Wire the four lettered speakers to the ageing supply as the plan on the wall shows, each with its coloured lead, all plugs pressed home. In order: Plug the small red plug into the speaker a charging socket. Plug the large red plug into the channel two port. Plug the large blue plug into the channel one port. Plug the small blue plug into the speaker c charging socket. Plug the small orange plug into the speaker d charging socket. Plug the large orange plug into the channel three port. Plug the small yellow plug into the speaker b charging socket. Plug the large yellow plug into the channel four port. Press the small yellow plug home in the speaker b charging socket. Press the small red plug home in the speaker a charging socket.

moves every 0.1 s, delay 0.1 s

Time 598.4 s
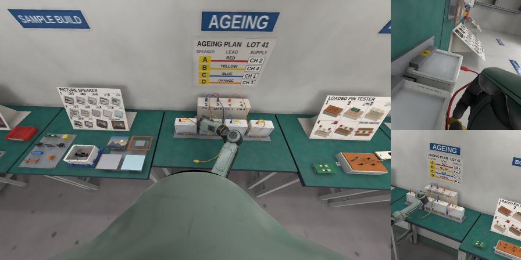C555 R515666389495539592400491499000t521541629i524566632m508553579r486551571e508663266

R499501498500501500500i502492496m500501498r500501498
R499501498500503500500t502508496i502491495
Rt502509496m500501498r500501498
R499501499500499500500i501491495
hold
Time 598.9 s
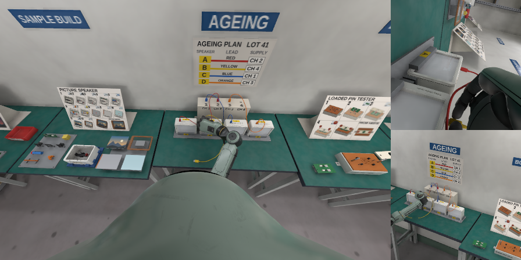C555 R515666389497539592400491500000t521541629i525566632m508554577r486552568e508664265

Rm500500499
R500500500
hold
Rt502508497i501492495
Rt502506497i501494496
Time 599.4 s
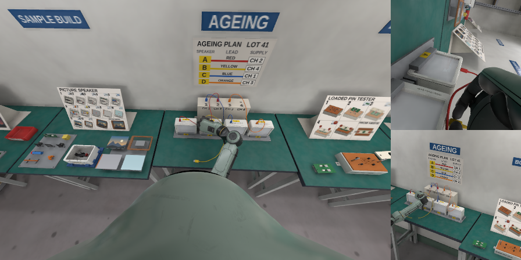C555 R515666388495539592400491499000t521541629i525566632m508554576r486552568e508663265

Ri501493496m500499501r500499501
R500500500500498500500t502507497
R500501500500496500500r500499500
R501501501500494498500m500501500r500501499
R501501501500493497500
